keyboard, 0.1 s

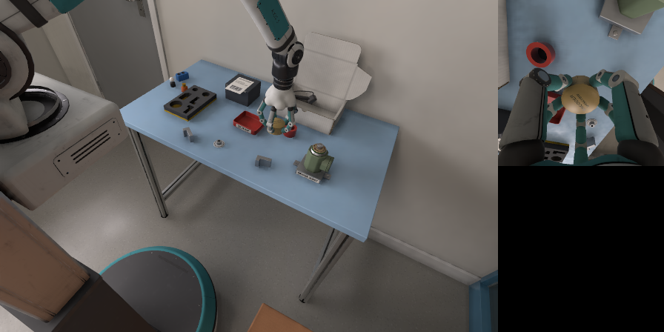R 124 566 717, 0 100 -1, -91 0 -42, 54, tips 0 -36 146, 33 -11 146, 20 27 146, -20 28 146, -34 -11 146. Base. Camera 667, 4 74 67, 100 -5 0

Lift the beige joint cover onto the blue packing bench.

> f15 q1 x15
